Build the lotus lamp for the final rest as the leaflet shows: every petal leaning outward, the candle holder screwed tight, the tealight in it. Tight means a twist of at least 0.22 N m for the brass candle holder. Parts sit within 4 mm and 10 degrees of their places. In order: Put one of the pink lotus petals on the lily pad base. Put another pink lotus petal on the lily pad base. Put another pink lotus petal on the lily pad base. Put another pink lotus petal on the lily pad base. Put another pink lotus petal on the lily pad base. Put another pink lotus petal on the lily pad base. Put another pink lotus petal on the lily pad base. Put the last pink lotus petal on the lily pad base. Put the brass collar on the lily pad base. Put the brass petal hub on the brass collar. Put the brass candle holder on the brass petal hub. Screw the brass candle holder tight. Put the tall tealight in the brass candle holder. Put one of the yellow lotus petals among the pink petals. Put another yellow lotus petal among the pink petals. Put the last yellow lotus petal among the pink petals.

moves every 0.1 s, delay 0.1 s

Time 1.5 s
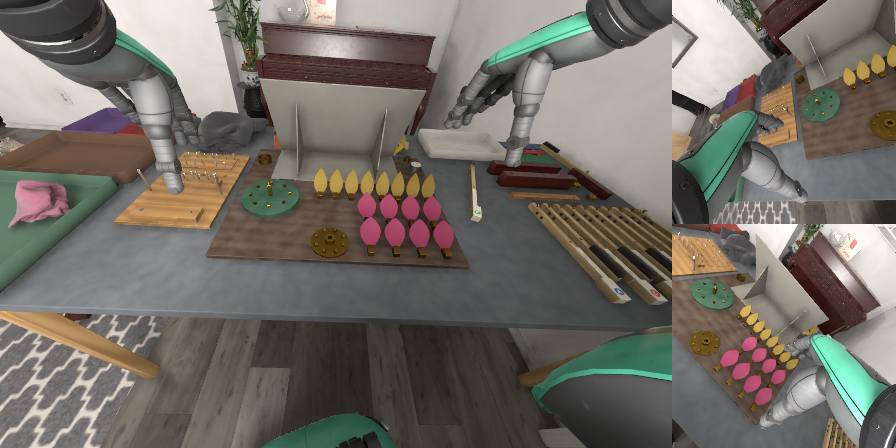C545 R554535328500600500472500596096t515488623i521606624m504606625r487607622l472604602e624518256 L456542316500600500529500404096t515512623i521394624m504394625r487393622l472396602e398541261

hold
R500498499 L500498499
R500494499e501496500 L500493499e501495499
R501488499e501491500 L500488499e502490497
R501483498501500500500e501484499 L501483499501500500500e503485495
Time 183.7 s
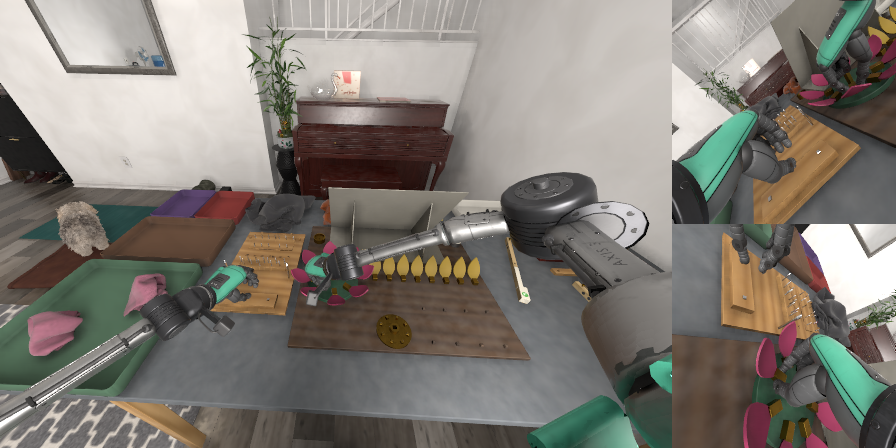C537 R492640358511598517424497565002t515535624i516560625m507545563r490544556l478542551e576548316 L445633349514591540468542415015t515469625i521438626m504438626r488438622l472435609e390582237

R500501500
R500502500
hold
Rt501512495i502487495
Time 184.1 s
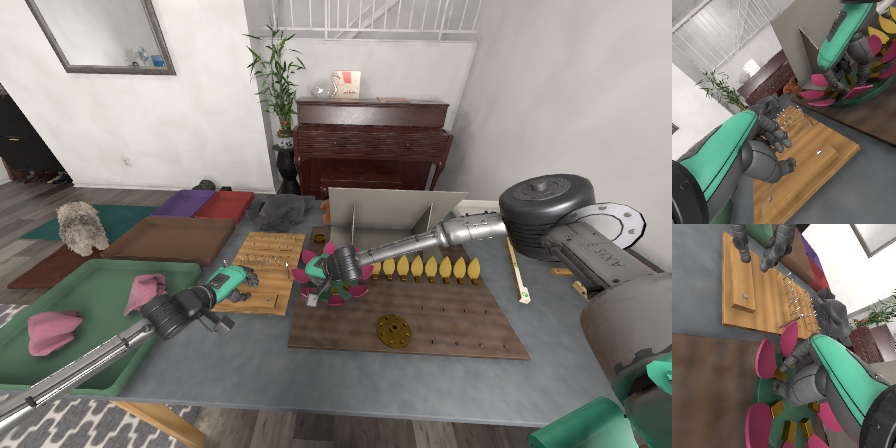C537 R492641358511598517424497565002t515535624i516560625m507545563r490544556l478542551e575548316 L445633349514591540468542415015t515469625i521438626m504438626r488438622l472435609e390582237

R500500500
hold
Rt501513496
Rt502515495i503486495
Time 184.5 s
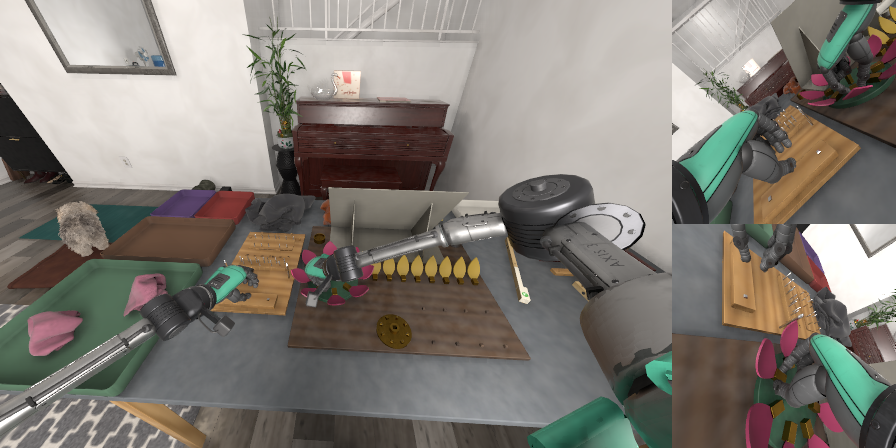C537 R492641358511598517424497565002t515535623i516559625m507545563r490544556l478542551e575548316 L445633349514591540468542415015t515469625i521438626m504438626r488438622l472435609e390582237

R500500500
R500502500
R500503499
R500503499i501485495
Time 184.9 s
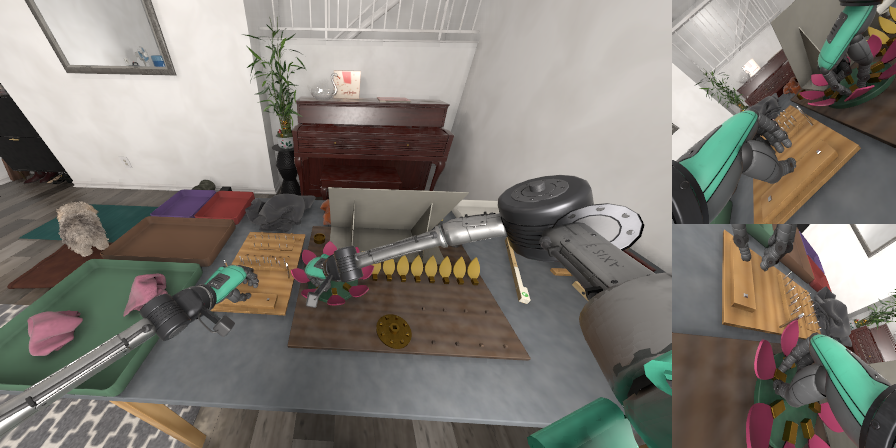C537 R492641358511598517424497565002t515535623i517560625m507545563r490544556l478542551e575548316 L445633349514591540468542415015t515469625i521438626m504438626r488438622l472435609e390582237

R500503499
R500503499
R500503499t503517494i503484493
Rt503520493i503480492
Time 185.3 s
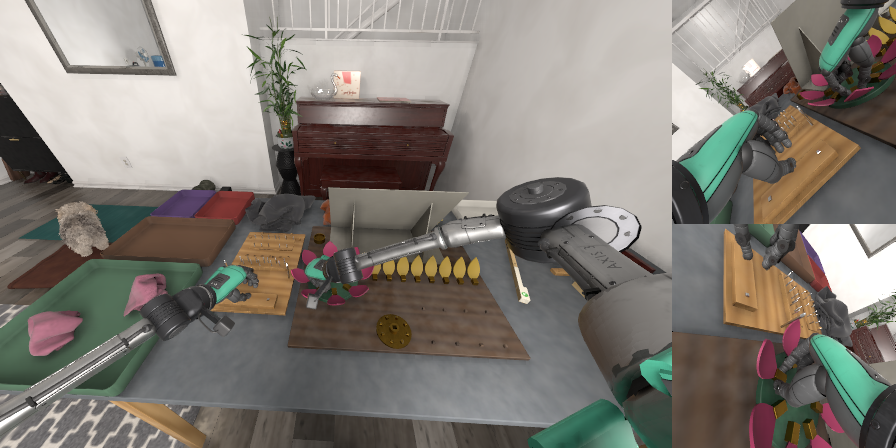C537 R492642358511598518424497565002t515535623i516560625m507545563r490544556l478542551e575549316 L445633349514591540468542415015t515469625i521438626m504438626r488438622l472435609e390582237

R500502499t503523491i504477490
R500500500t504526489i505474488
Rt505529486i506471485
Rt505532484i504468483
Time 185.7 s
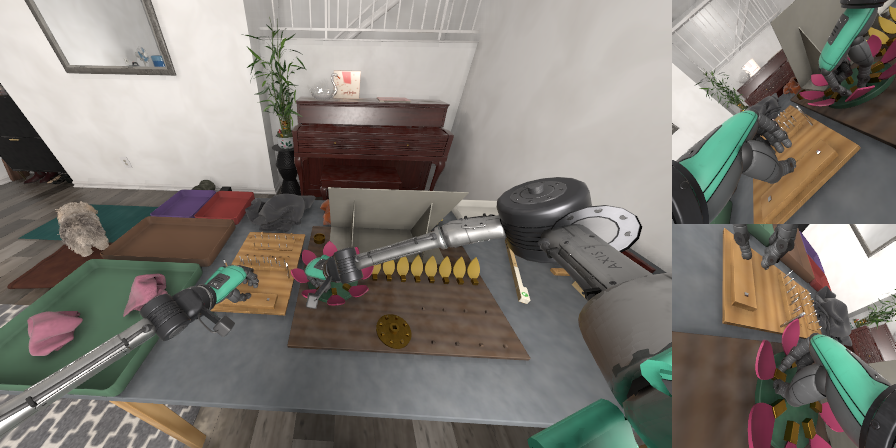C537 R492642358511598517424497565001t515536623i516559625m507545563r490544556l478542551e575549316 L445633349514591540468542415015t515469625i521438626m504438626r488438622l472435609e390582237

R500500499
Rt505525489i505475489m500500499
Ri505476489
Rt502513496i502487496m499500500
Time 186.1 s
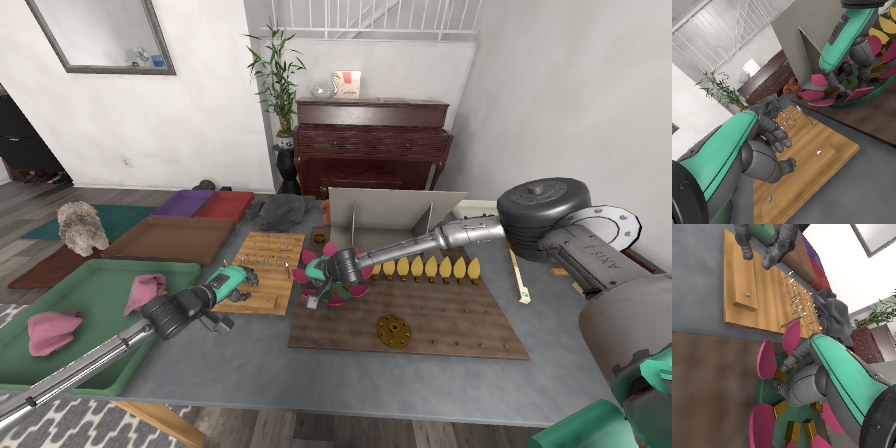C537 R492642358511598517424497565001t515536623i516560625m507545562r490544556l478542551e575549316 L445633349514591540468542415015t515469625i521438626m504438626r488438622l472435609e390582237

Rt499500500i500499500m500500501
Rt500499500i500501500
Rt500499500
Rt501499499i500501499
Rt501498500i500502500
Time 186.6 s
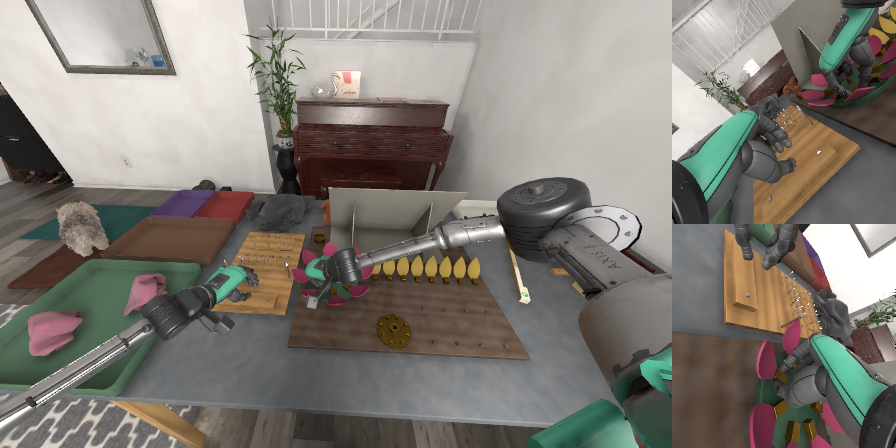C537 R492642358511598517424497565005t514534624i515562625m507545563r490544556l478542551e575549316 L445633349514591540468542415015t515469625i521438626m504438626r488438622l472435609e390582237

Rt501490500i500509500m500498503r500498503l501498502
Rt501488501i500510500m500499503r500499503l500499503
Rt501488501i500509500m499499507r500498506l501498506
Rt501491501i500501500m499499507r500499504l500500504
R501495500t501493501m500500506l500500502
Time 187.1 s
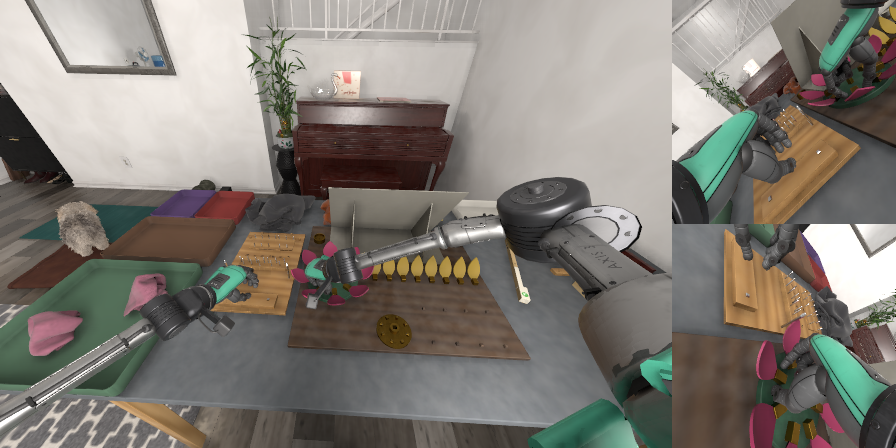C537 R492642358511598517424497565018t515524624i515572625m506543569r490541561l478540556e575549316 L445633349514591540468542415015t515469625i521438626m504438626r488438622l472435609e390582237

R501485500m500500504r500500502l500500502
R502473500t500501500r500500502e507481499
R505464499t499505500r500500502
R513462498499500500500r500500502l501500501
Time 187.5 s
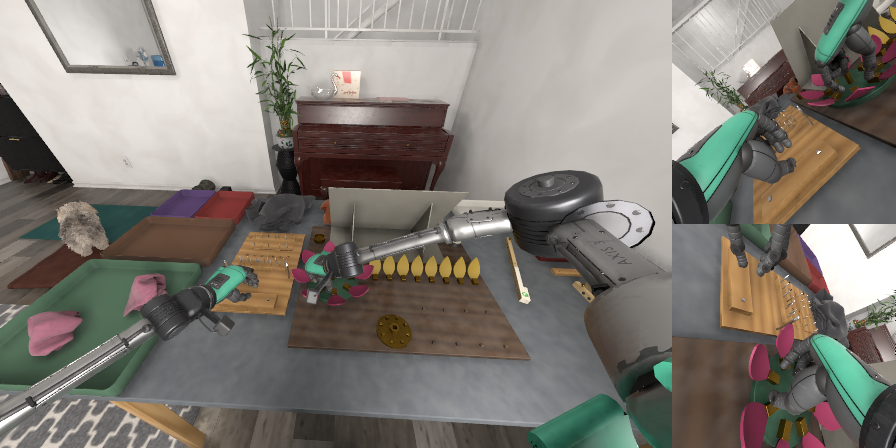C537 R493634358511598517424497565022t516519625i516570625m506543574r490541564l478540558e579542315 L445633349514591540468542415015t515469625i521438626m504438626r488438622l472435609e390581237

R524466498497501500500t500503500
R533470498497501500500r500499501
R537471496497501501500r500499501l500499501e540491477
R538472495497501501500
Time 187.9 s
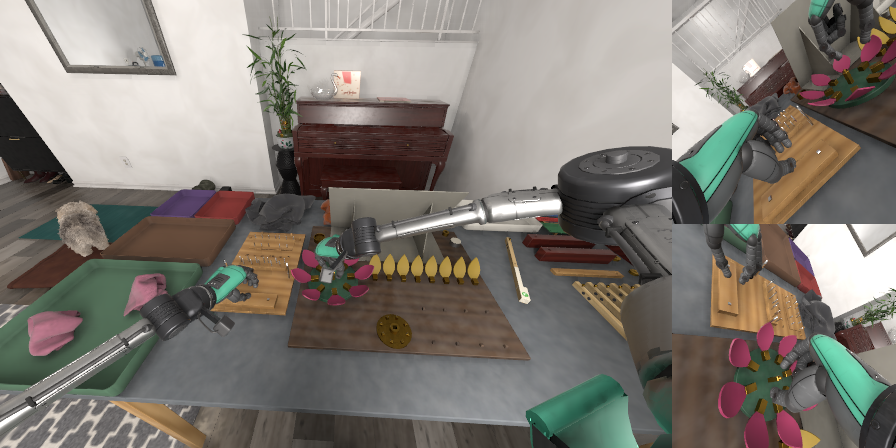C537 R504619357510598515424498565018t515523625i516570625m506543574r490541565l479540559e593536307 L445633349514591540468542415015t515469625i521438626m504438626r488438622l472435609e390582237

R538472496497501500500
R538473497497501500500
R541477499497501501500
R545481500497501501500
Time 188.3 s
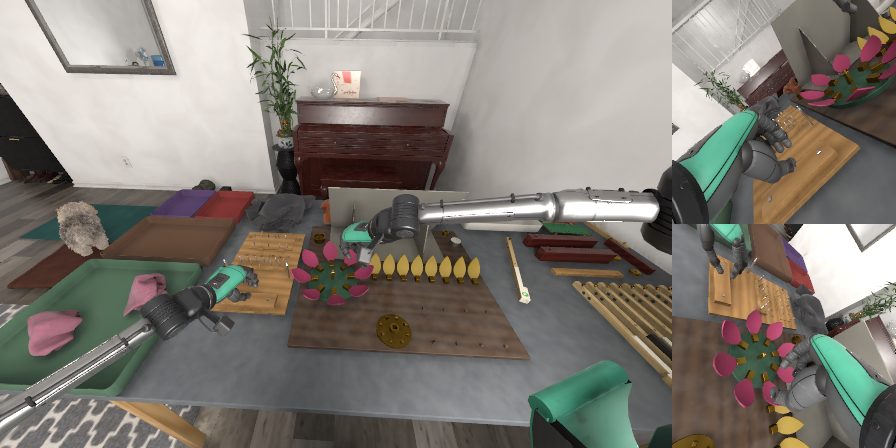C537 R518609355509599511425499567018t515523625i516570625m506543574r490540566l479539560e605534298 L445633349514591540468542415015t515469625i521438626m504438626r488438622l472435609e390581237

R547483500
R547484499498501501500
R547486497
R547487498498500501500
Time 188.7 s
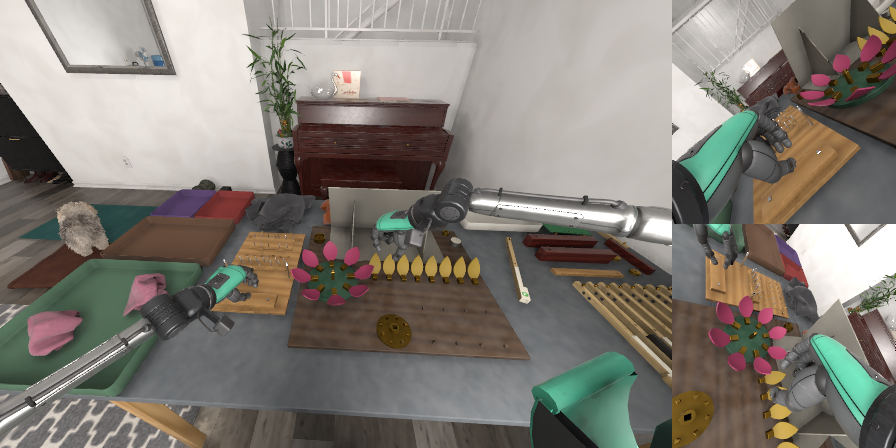C537 R538601354507599509426499568018t515523625i516570625m506543574r490540566l479539560e617539282 L445633349514591540468542415015t515469625i521438626m504438626r488438622l472435609e390581237

R547486500498500501500
R548485501498501501500
R547484499498501501500
R546484499498501501500
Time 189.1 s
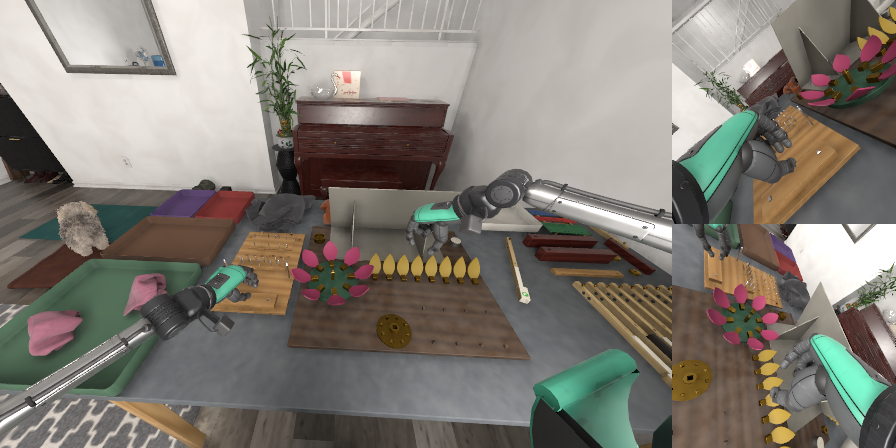C537 R558595354505600507427499568018t515523625i516570625m506543574r490540566l479539560e623546267 L445633349514591540468542415015t515469625i521438626m504438626r488438622l472435609e390581237

R547486502498500501500
R547487503497500501500
R546486502
R545485501498501500500
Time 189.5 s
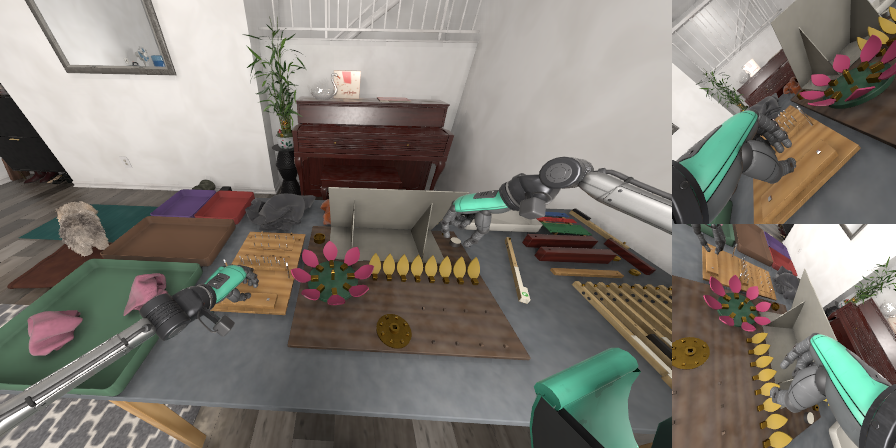C537 R580588354503600503427500568018t515523625i516570625m506543574r490540566l479539560e625549259 L445633349514591540468542415015t515469625i521438626m504438626r488438622l472435609e390581237

R546485500498501501500e500505496
R545486499498501501500
R543486500498501501500
R534489500
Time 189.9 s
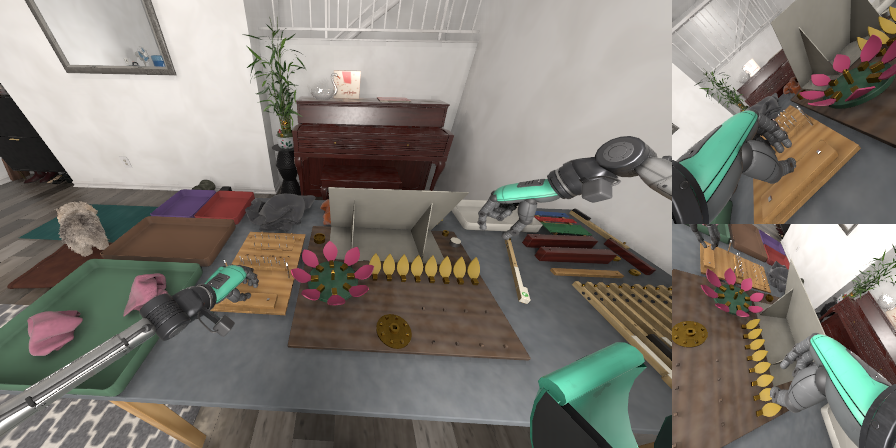C537 R598582354501600502428500569018t515523625i516570625m506543574r490540566l479539560e625551257 L445633349514591540468542415015t515469625i521438626m504438626r488438622l472435609e390581237

R522492500499500500500
R512495499
hold
hold
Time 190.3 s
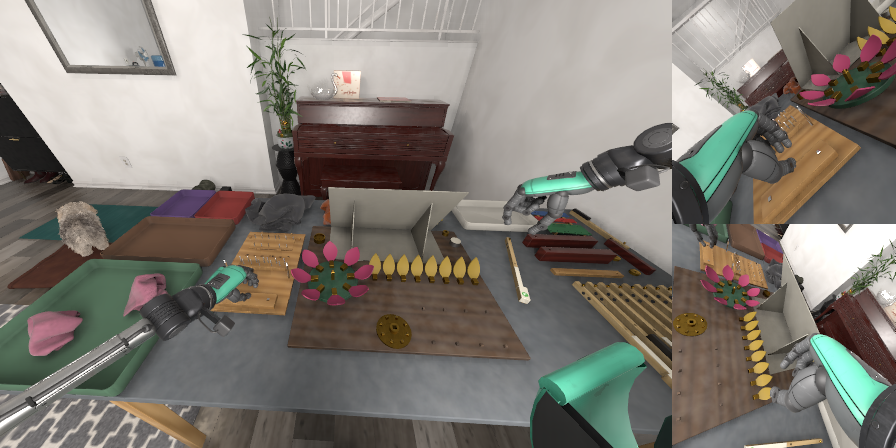C537 R609578353500600500428500569018t515523625i516570625m506543574r490540566l479539560e625550258 L445633349514591540468542415015t515469625i521438626m504438626r488438622l472435609e390582237

hold
Rt500499500i500501501m500500501
Rt500492501i501510502m500501510
Rt500479502i501522502m498515535
Rt500470500i504526500m498537547
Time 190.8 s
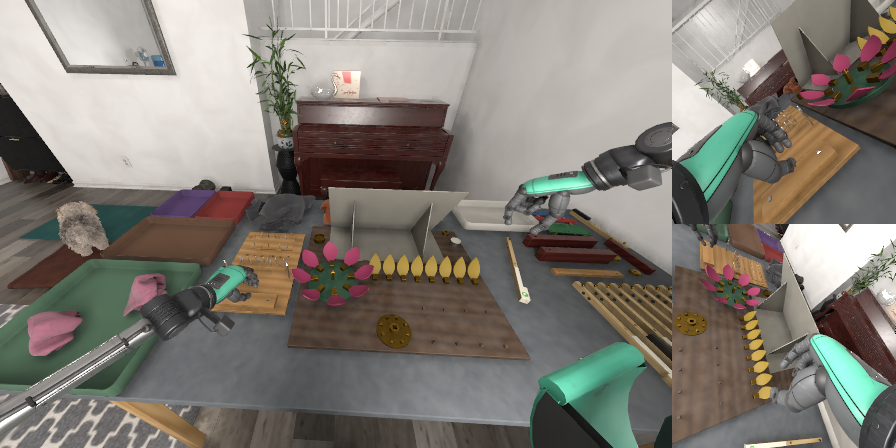C537 R609579353500600500428500570026t515519625i516577627m506543581r490540566l479539560e625550258 L445633349514591540468542415015t515469625i521438626m504438626r488438622l472435609e390581237

Rt500473497i506523497m500557537
Ri507513497m502543516
Rm502526501
Rm501511499
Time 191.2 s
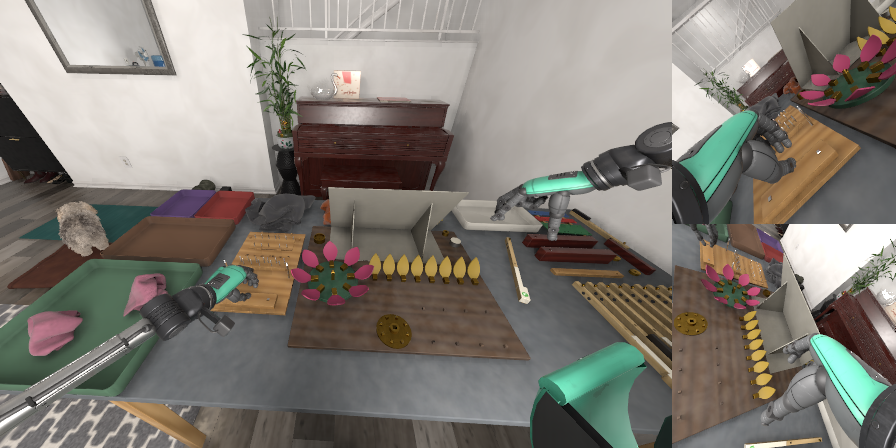C537 R609579353500600500428500570094t515490624i522602625m505595626r490540566l479539560e625550258 L445633349514591540468542415015t515469625i521438626m504438626r488438622l472435609e390581237

hold
R500500500m500503500 L500499500
R500502500
R499505500e501499498 Le497502500
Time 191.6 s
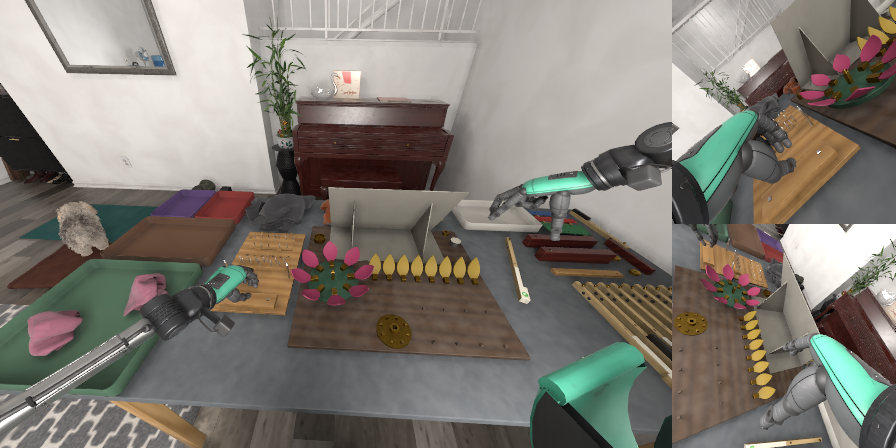C537 R609579353500600500428500570096t515487623i524605624m506606625r490540566l479539560e625550258 L445633349514591540468542415015t515469625i521438626m504438626r488438622l472435609e390581237

R499508499e501500498 L500499500e495505500
R500511499e501504498 Le495508500
R500512501e500507499 Le494509500
R500515500e500509499 Le493510501
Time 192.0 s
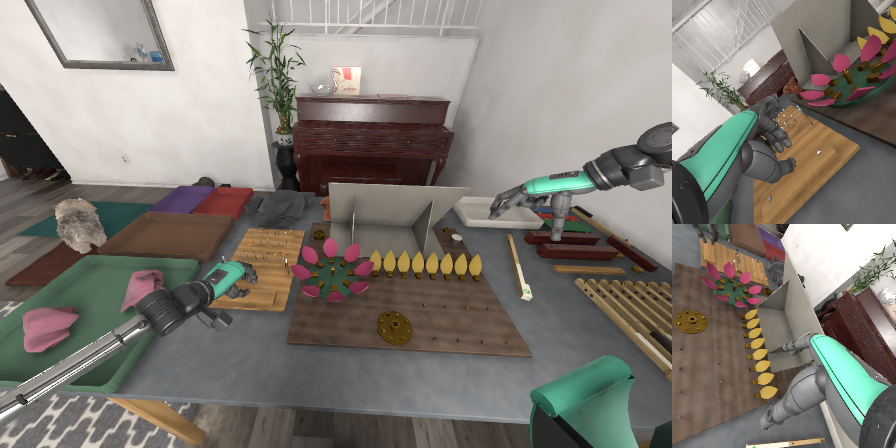C537 R609578352500600500428500570096t515487623i524605624m506606625r490540566l479539560e626546256 L445628348514591540468542415015t515469625i521438626m504438626r488438622l472435609e389580236

R500517500e500512499 Le493512501
R500518500e499513500 L500497500e493512501
R500520500e499513500 Le493513501
R500521500e499514500 Le493513502
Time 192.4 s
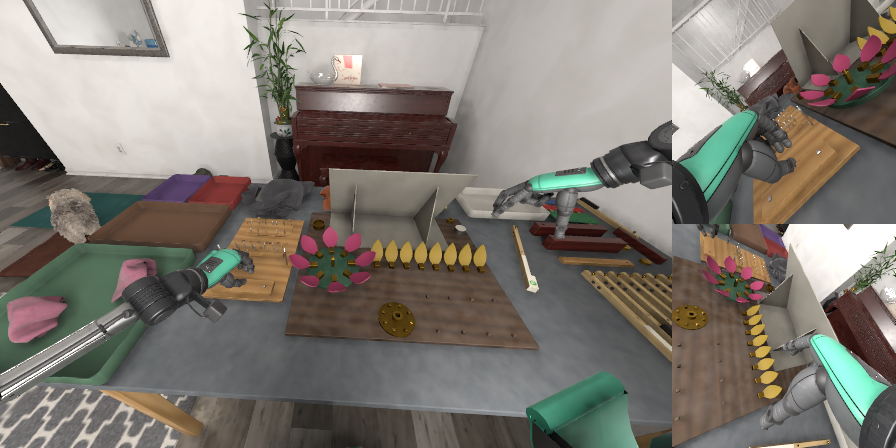C539 R610578349501600500428501570096t515487623i524605624m506606625r490540566l479539560e627543253 L446621345514591540468542415015t515469625i521438626m504438626r488438622l472435609e387577233

R500521500e499514500 Le493513503
R500521500e499514499 Le493513503
R500520500e498513500 Le493514503
R500519500e498514500 Le493514503
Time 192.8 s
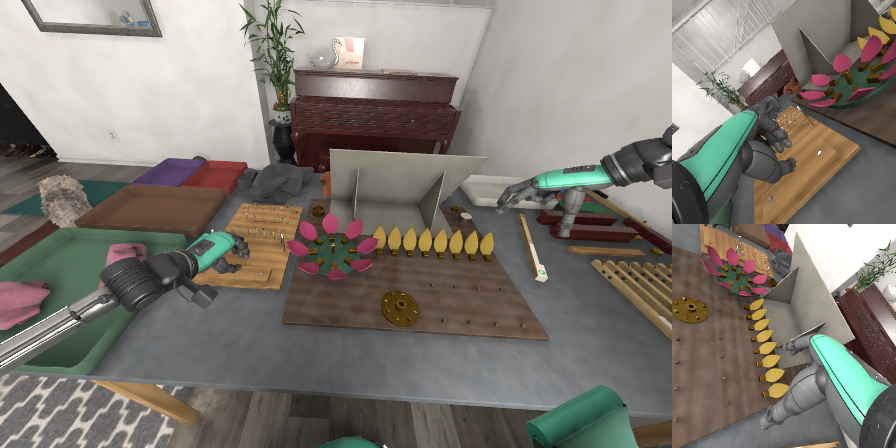C541 R611578345501600500428501570096t515487623i524605624m506606625r490540566l479539560e627539248 L447611341514591540468542415015t515469625i521438626m504438626r488438622l472435609e385573231

R500519499e498515500 L500500500e493515503
R500517500e498515500 L500500500e493515504
R500515499e498514501 Le494514504
R500512499e498511500 L500500500e495512504
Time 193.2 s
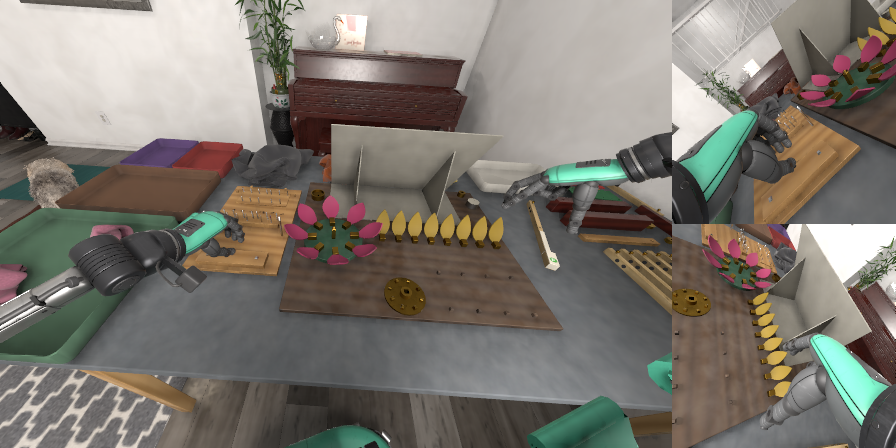C543 R613575340501600500428501570096t515487623i524605624m506606625r490540566l479539560e628535243 L449599336514591540468542415015t515469625i521438626m504438626r488438622l472435609e383568228

R500510499e498507500 Le496509503
R500509499e499504500
R500505500e499502500 L500501500e499504501
Re499499500 Le499504501
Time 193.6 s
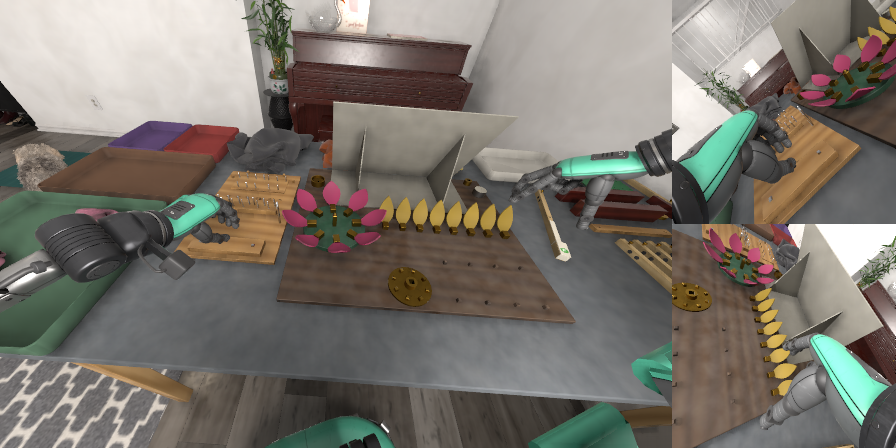C545 R614573337500600500428500570096t515487623i524605624m506606625r490540566l479539560e628531239 L450593334514591540467542415015t515469625i521438626m504438626r488438622l472435609e383566226

hold
R500500500
hold
L500500500
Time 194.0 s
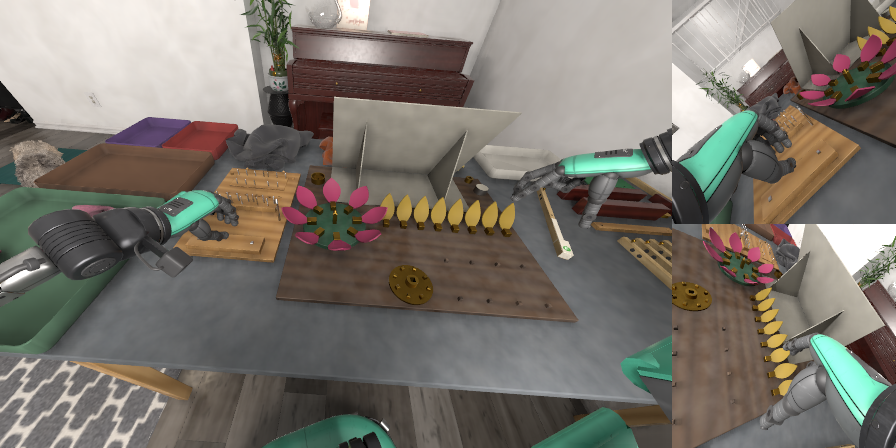C545 R614572336500600500429500570096t515487623i524605624m506606625r490540566l479539560e628529239 L450592333514591540467542415015t515469625i521438626m504438626r488438622l472435609e383565226

hold
hold
L499501499 B500499499
L498500498 B501497499
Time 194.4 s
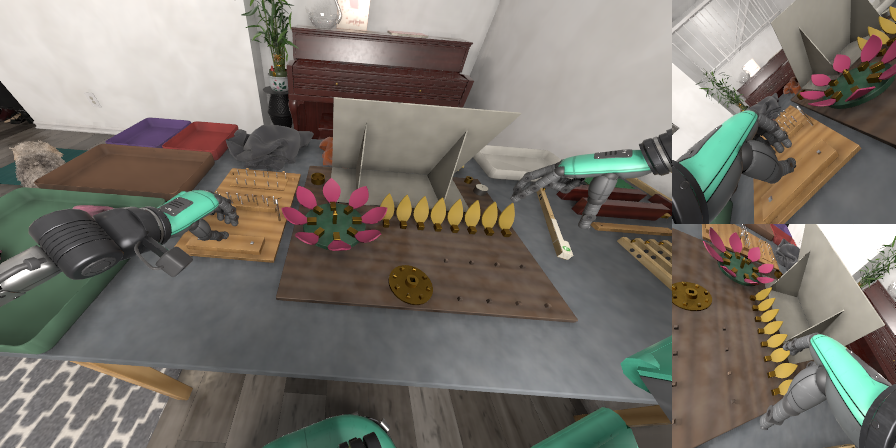C545 R614572336500600500429500570096t515487623i524605624m506606625r490540566l479539560e628530239 L450592333514591540467542415015t515469625i521438626m504438626r488438622l472435609e383565226

L497500497 B502496500
L496500497 B502495500
L494501496 B502494500
L493500495 B502492500
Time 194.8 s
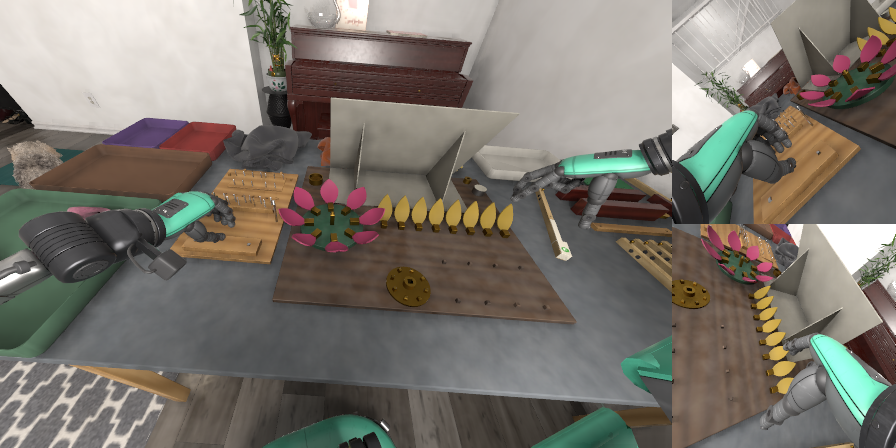C545 R614572336500600500429500570096t515487623i524605624m506606625r490540566l479539560e628530239 L448592331514591540467542415015t515469625i521438626m504438626r488438622l472435609e382564224

L493500494 B503491500
L493500494 B503490500
L491501494 B504489500
L489501493 B504488500
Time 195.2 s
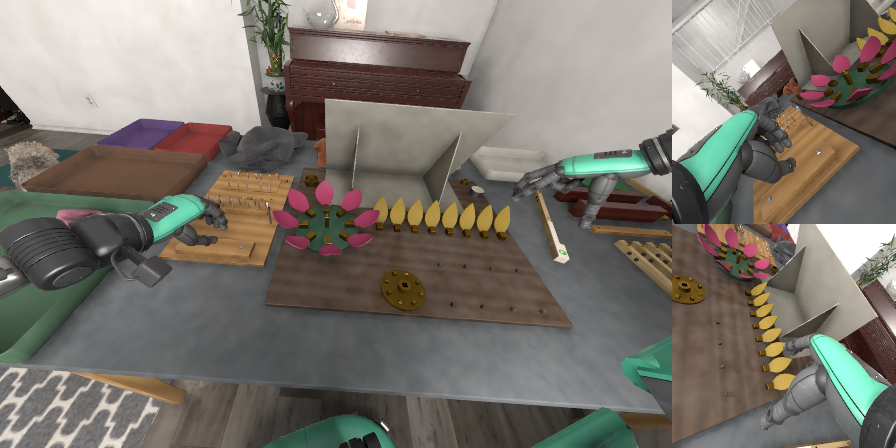C545 R614572336500600500429500570096t515487623i524605624m506606625r490540566l479539560e627530239 L445592329515591540467542415015t515469625i521438626m504438626r488438622l472435609e380562221

L489500492 B504488500
L489500491 B504487500
L488500491 B505486500
L488500491 B505485500
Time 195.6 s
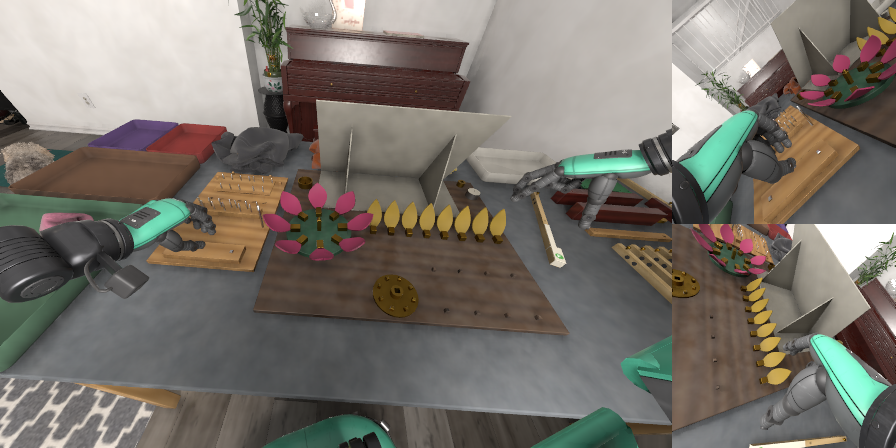C545 R614572336500600500429500570096t515487623i524605624m506606625r490540566l479539560e628530239 L439592325514591540467542415015t515469625i521438626m504438626r488438622l472435609e379558215

L488500491 B505485500
L487500491 B505484500
L486500490 B506484500
L487500490500501500500 B506484500
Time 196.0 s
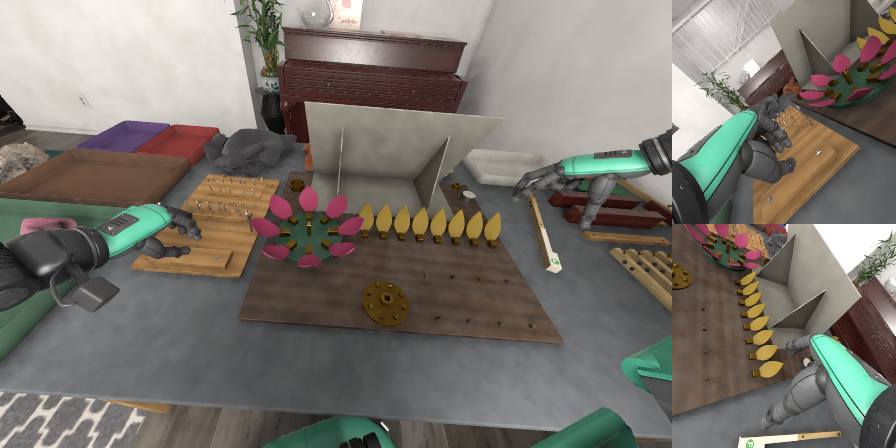C545 R614572336500600500429500570096t515487623i524605624m506606625r490540566l479539560e627530239 L434592322514591540468542415015t515469625i521438626m504438626r488438622l472435609e377554209

L487500491 B505484500
L486500491 B505484500
L487500489 B505485500
L487500490 B505485500
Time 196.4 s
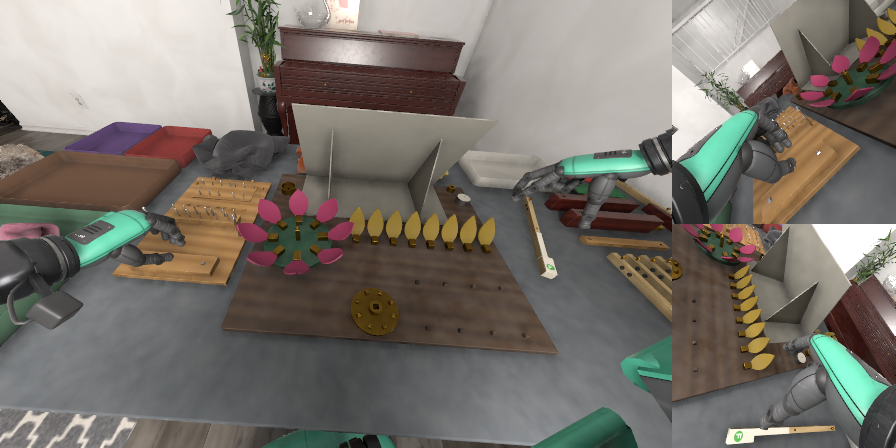C545 R614572336500600500429500570096t515487623i524605624m506606625r490540566l479539560e627530239 L429592318515591540467542416015t515469625i521438626m504438626r488438622l472435609e376549203

L487500491 B505485500
L488500492 B505485500
L489500492 B505486500
L489500492 B504487500
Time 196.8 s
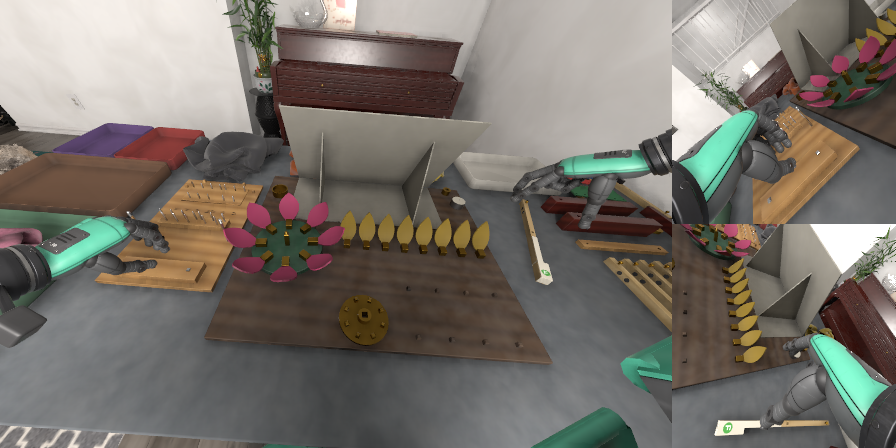C545 R614572336500600500429500570096t515487623i524605624m506606625r490540566l479539560e628530239 L422592313515591540467542416015t515469625i521438626m504438626r488438622l472435609e377543197

L490500492 B504488500
L490500492 B504489500
L491500493 B504490500
L492500495 B503490500
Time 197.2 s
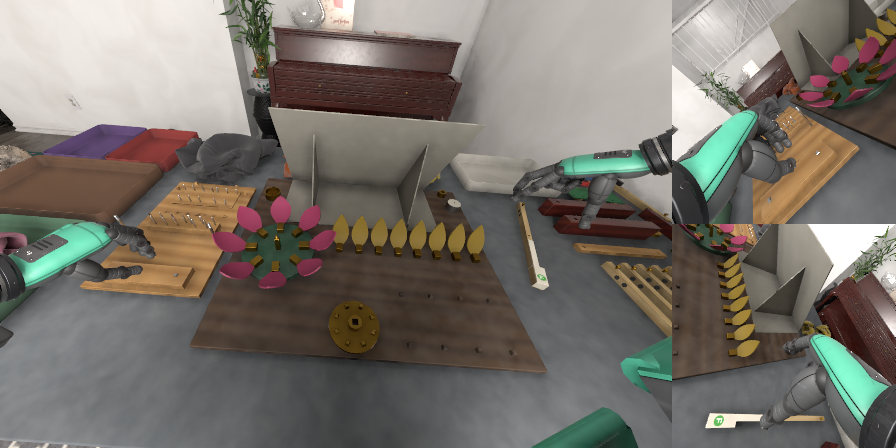C545 R614572336500600500429500570096t515487623i524605624m506606625r490540566l479539560e627530239 L419592311515591540467542416015t515469625i521438626m504438626r488438622l472435609e377540194

L493500495 B503491500
L495500495 B502493500
L495500496 B502495500
L495500497 B501496500
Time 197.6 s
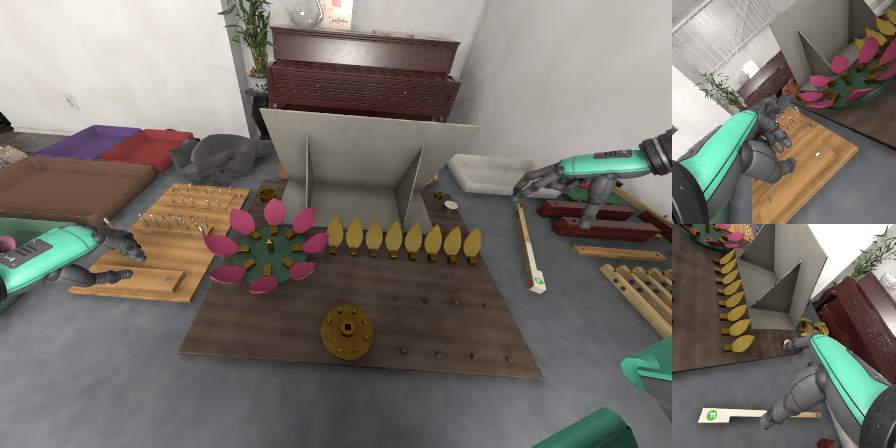C545 R614572336500600500429500570096t515487623i524605624m506606625r490540566l479539560e627530239 L416592308515591540467542416015t515469625i521438626m504438626r488438622l472435609e377537191

L496500498 B501497500
hold
hold
hold
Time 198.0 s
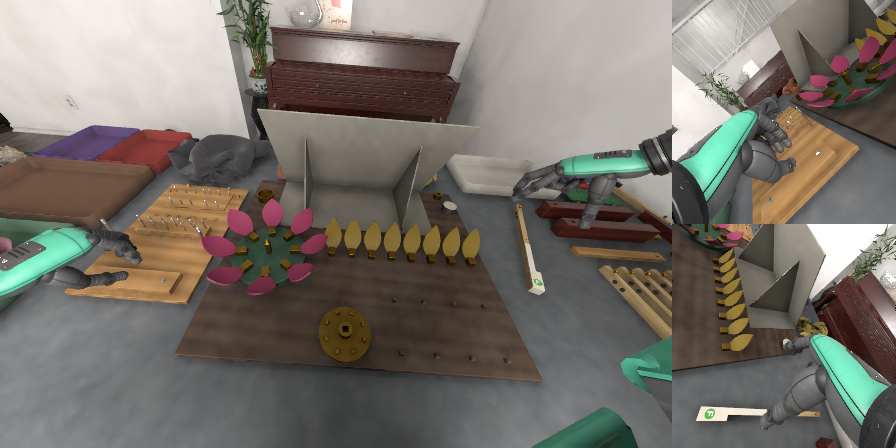C545 R614572336500600500429500570096t515487623i524605624m506606625r490540566l479539560e628530239 L415592308515591540467542416015t515469625i521438626m504438626r488438622l472435609e378536190

R497502509t500501500i500499500m500499500
R495506520t500507502i500493501m500493500
R492511531t500512501i500488501m500488500
R491513539t500515501i500487500m500488500
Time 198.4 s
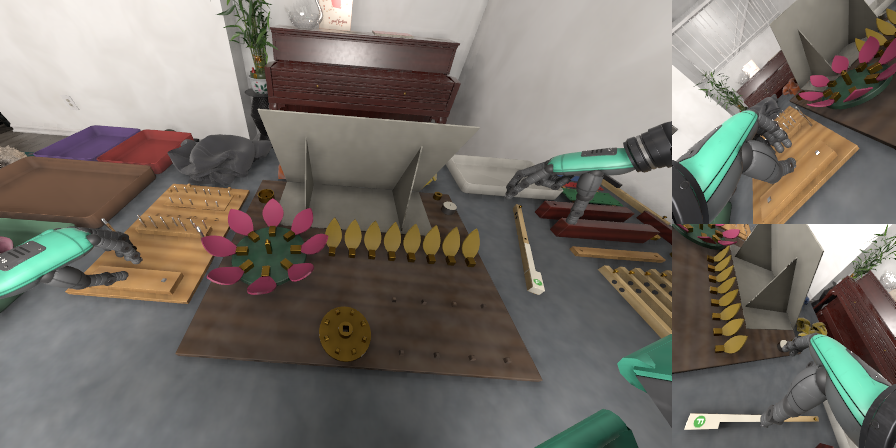C545 R612575344500600500428500570089t515494624i524598626m506599625r490540566l479539560e628531247 L415592308515591540467542416015t515469625i521438626m504438626r488438622l472435609e378537191

R489512543t500511500i500489500m500488500
R488511543t500511500i500489500m500488500
R488511542501500500500t500512500i500488500m500488500
R487511541t500512500i500489500m500488500
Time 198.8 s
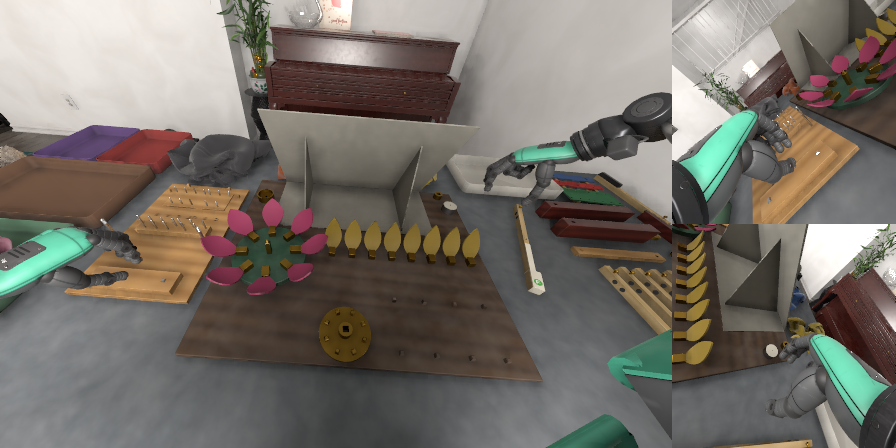C545 R607580363500600499428500570058t515510625i524582626m506584625r490540566l479539560e624537265 L415592308515591540467542416015t515469625i521438626m504438626r488438622l472435609e378536191

R484512538t500503500i500499500m500498500
R480514536t501514498i499493499m500493498r500500498l500501498
R475516534t500502500i500498500m500497500r500500501l501500500
R473517532t500502500m500498500r500500501
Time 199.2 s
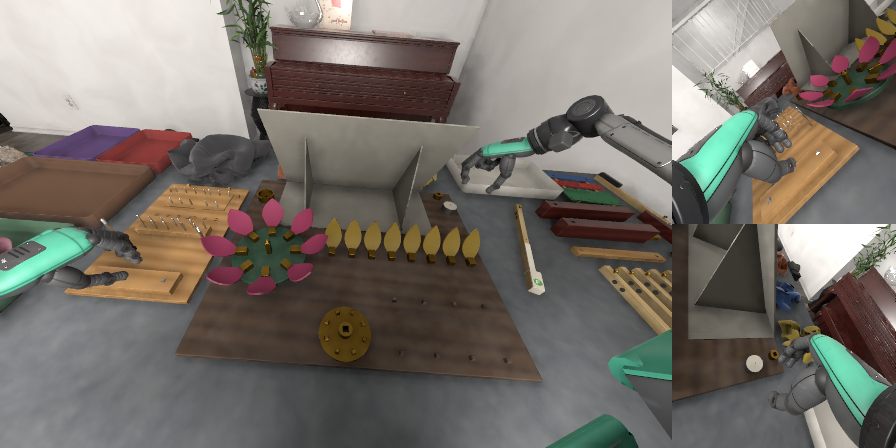C545 R600586377499600499428500570040t515521624i523575625m506576624r490540565l479539559e618541278 L415592308515591540467542416015t515469625i521438626m504438626r488438622l472435609e378536190

R473519528t500497500m500500501r500500501l500500501
R475520522t500499500
R482517513t500499500e489503511
R489511505
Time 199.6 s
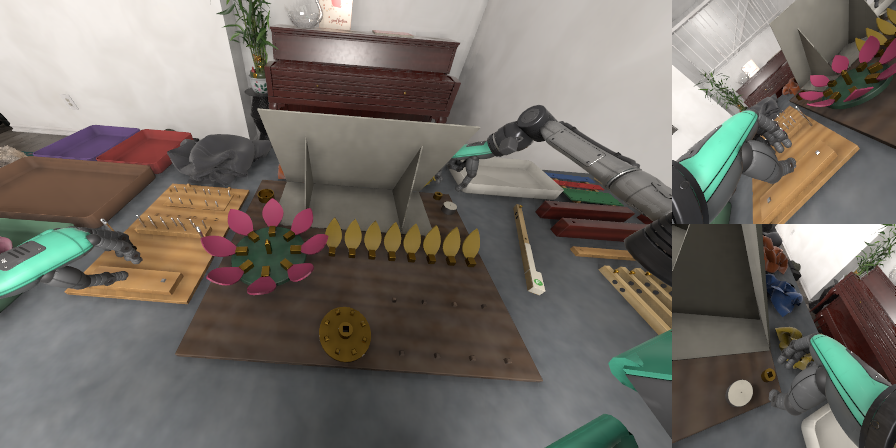C545 R589595388500600499428500570041t515519624i524575626m506575625r490540566l479539560e608546290 L415592308515591539467542416015t515469625i521438626m504438626r488438622l472435609e378536190

R495504501
hold
hold
R500502500
R501506501
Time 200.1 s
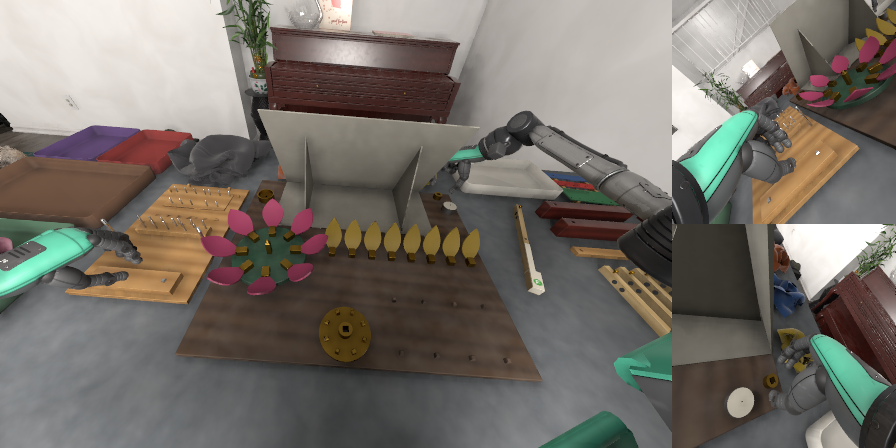C545 R587596389500600500428500570041t515518624i524575626m506575625r490540566l479539560e607546291 L415592308515591539467542416015t515469625i521438626m504438626r488438622l472435609e378537191

R501510502
R501512502
R501514501
R500513501
